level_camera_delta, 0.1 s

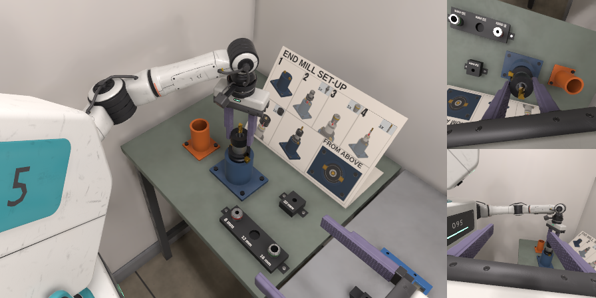R 102 500 230, -65 7 76, 76 1 65, 128. L 37 737 671, 0 100 0, -90 0 43, 49. Camera 918, -1 76 65, 100 1 0

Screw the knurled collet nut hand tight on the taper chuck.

R500500500 L500501499500555500490
